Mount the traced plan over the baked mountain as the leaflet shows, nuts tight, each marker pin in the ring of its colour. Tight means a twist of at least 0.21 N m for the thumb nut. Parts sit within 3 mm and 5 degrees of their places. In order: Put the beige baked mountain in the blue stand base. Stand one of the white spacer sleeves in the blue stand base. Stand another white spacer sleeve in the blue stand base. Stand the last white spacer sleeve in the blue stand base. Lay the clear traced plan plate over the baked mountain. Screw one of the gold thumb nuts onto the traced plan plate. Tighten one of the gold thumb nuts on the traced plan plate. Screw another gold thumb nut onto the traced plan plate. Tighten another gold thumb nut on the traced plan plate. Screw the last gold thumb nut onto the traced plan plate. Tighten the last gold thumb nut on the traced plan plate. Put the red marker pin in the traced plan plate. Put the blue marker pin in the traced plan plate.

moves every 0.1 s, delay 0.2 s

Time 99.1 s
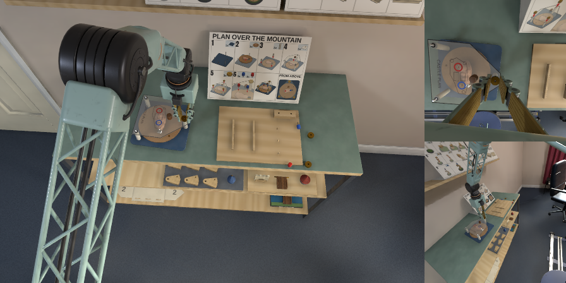C563 R478777419501600501595499468025e458609338

R500500499500540500500
R500500500499540501500
R500500500500540501500
R500500500501540500500
R500500500501541500500
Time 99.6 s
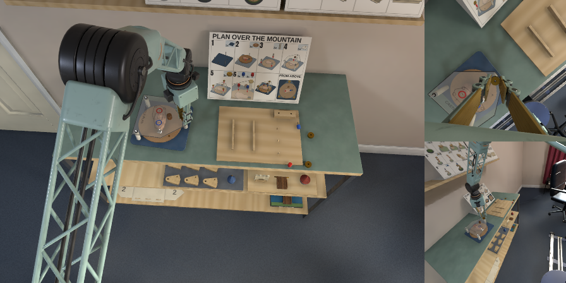C563 R479777418502600500545499411025e458609338

R500500500500540500500
R500500500500540500500
R499500500500540500500
R500500500500540500500
R500500499501541500500
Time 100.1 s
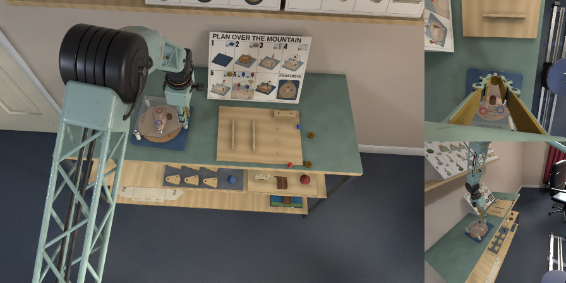C563 R480777416503600499469500405025e458609338

R500500499501541500500
R499500500500540500500
R499500500500540500500
R499500500500540500500
R499500500501538500500
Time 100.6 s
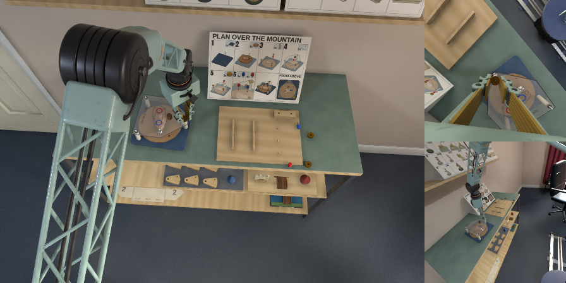C563 R478777414502600498411501454025e458608338

R499500500500525500500
hold
hold
hold
R499500500500499500514
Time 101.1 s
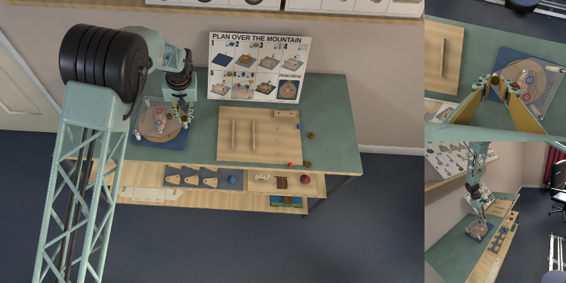C563 R477777414501600498400501498025e458609338

R499500500500499500509
hold
hold
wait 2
R501500500500492500500
R501500500500476500500
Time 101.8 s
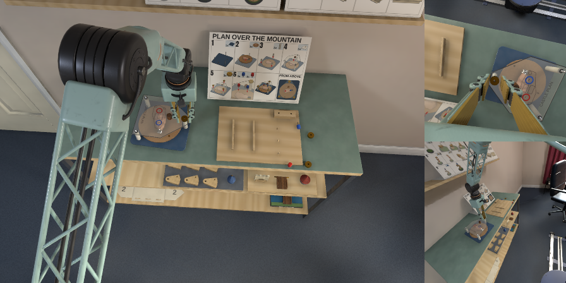C563 R476777414501600498400501498034e458609338

R500500500500464501500
R500500500500460500500
R500500500500459500500
R500499500500459500500
R500499500500460500500
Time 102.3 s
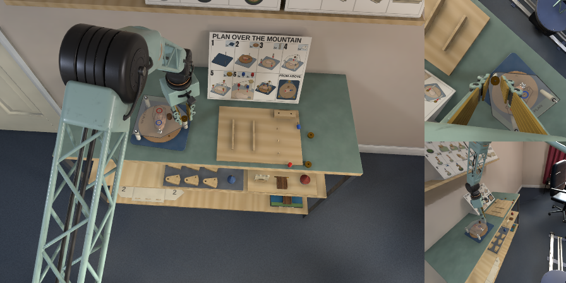C563 R478777414502600499421501439034e458608338

R500500500499460500500
R500500500499460500500
R500501500500460500500
R500500499500460500500
R501500500500460500500
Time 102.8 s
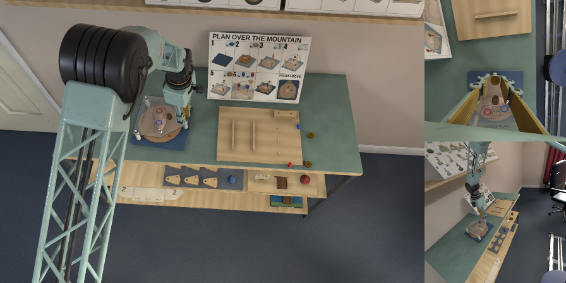C563 R479777416503600500487500401034e458608338

R501500500500459500500
R500500500499459500500
R500500500499460500500
R500500500500460500500
R500500500500460500500
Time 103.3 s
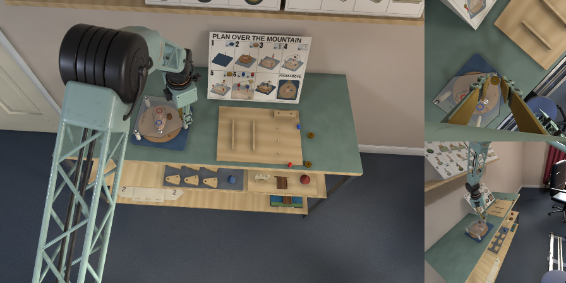C563 R479777418502600501561499420034e458609338

R499500500500460500500
R500500500500460500500
R500499500500460500500
R500500500499460500500
R500501500499460500500
